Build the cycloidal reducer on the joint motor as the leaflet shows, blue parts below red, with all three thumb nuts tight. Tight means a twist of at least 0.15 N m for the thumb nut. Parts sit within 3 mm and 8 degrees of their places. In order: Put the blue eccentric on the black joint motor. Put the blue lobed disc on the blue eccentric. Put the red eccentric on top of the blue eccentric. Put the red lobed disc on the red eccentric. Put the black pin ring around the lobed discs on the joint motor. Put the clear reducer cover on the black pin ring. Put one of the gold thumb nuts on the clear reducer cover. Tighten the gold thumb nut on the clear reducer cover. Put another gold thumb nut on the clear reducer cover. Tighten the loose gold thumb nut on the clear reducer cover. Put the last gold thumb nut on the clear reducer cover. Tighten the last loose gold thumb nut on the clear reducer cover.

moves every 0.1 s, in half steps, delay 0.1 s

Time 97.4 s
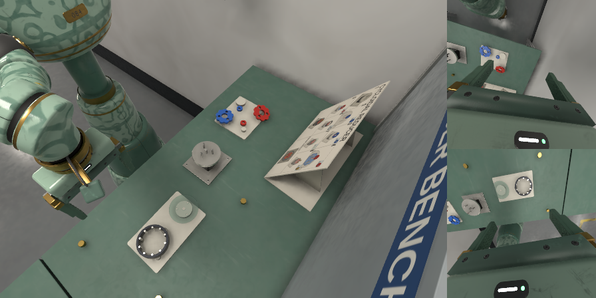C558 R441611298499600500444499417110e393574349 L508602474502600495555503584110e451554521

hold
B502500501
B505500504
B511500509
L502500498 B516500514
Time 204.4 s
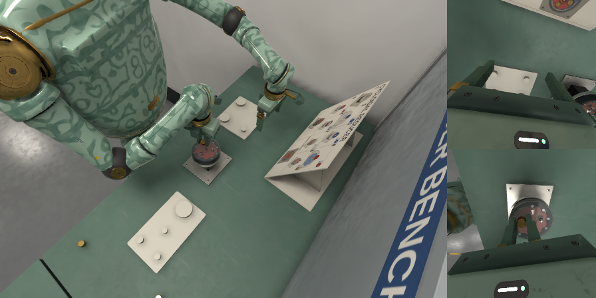C558 R478677368501600500587499451019e422648333 L539675396499600505438503421107e507619458

R498500500500614500500e500500500
R498498500498614500470e500500500
R500498500500616502500e497502512
R500500502500610500500e495504514
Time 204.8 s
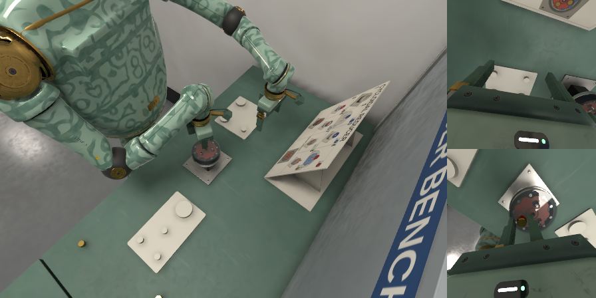C558 R479677369500600499523499403019e422648333 L538675396499600505438503422107e507620458

R498500502500590500508
R498500502500564500500
R500500502500534500500
R500498502500512500500
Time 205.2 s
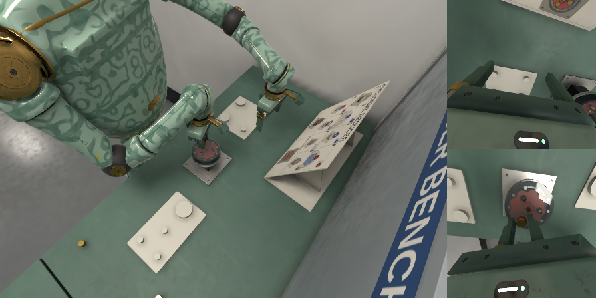C558 R480677370499600500465499406027e421649335 L538675396499600505438503422107e507620458

hold
hold
hold
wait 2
R500496500500496500500
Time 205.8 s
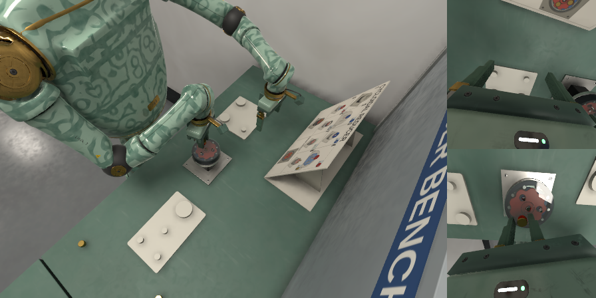C558 R480676370499600500463499407027e422649335 L539675396499600505438503422107e507620458

R500480500500472500500
R500460498500446500500
R500448494500434500500
R497448486502432500504
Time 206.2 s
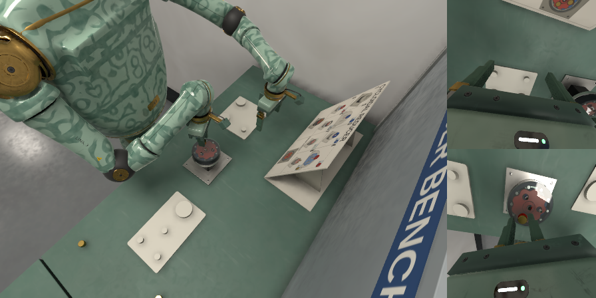C558 R480672370500600499482499402027e427645328 L538675396499600505438503421107e507620458

R489468459502430502500
R478492428500430502500e479480423
R476512408500432500500e453490421
R474520400500432500500e438496428
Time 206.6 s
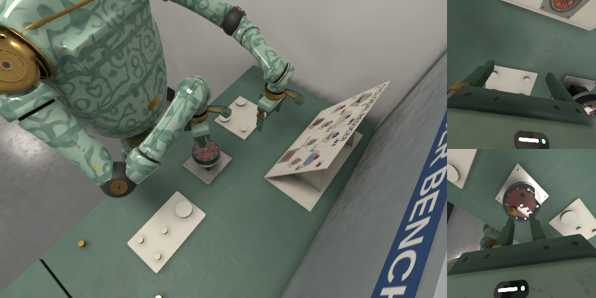C558 R477666361500600499531500405031e430639313 L539675396499600505438503422107e507620458

R474524400500432500500e429502445
R476522404500432500500e428506459
R476520404500432500500e430506469
R476520402498432500505e431504476
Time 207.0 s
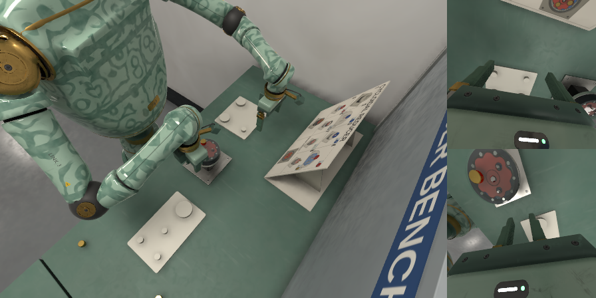C558 R471670340500600500573500432031e415639301 L539675396499600505438503422107e507620458

R476522398498432500500e435500478
R474522400498432500500e439502486
R474522400498432500500e444506496
R476522400498432500500e452508503
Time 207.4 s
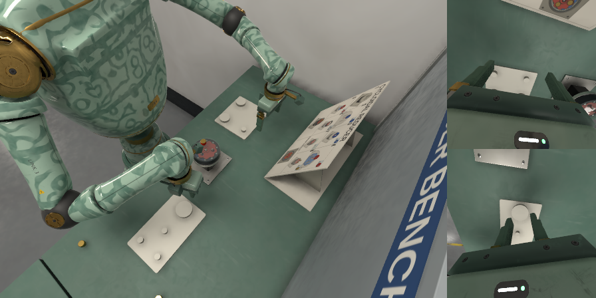C558 R465675315500600500598500481036e398640297 L539675396499600505438503422107e507619458

R478524400498432500500e459508507
R478524400498432500500e469508510
R476526402498432500500e475510512
R476526404500432500500e483508511
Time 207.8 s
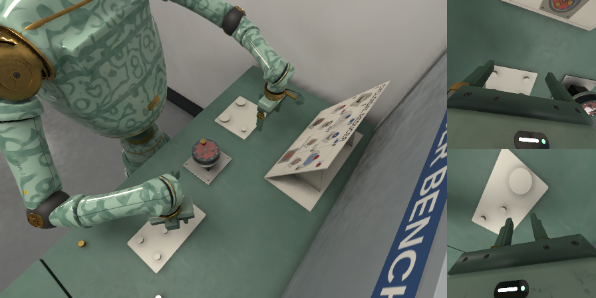C558 R461680296501600501597499524036e393641298 L539675396499600505438503422107e507619458

R478524404500430500500e494506508
R482522405498432500505e504504504
R482522403498432498500e510502501
R482522403498434498500e516498499
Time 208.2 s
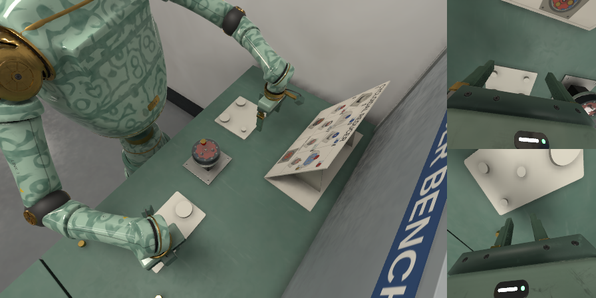C558 R457685275500600501573499568041e391642299 L538675396499600505438503421107e507620458

R480522407498444500500e520496495
R479522415498458500500e524494496
R482526437498476500500e526500504
R488528461498492500503e525506514
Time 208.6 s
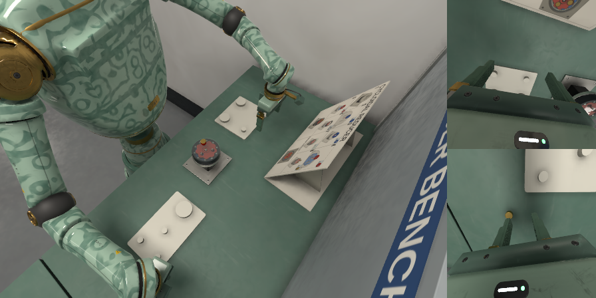C558 R453690255501600502540498591041e395641298 L538675396499600505438503422107e507620458

R495520484e517508511
R500506496498500500496e508504506
hold
hold
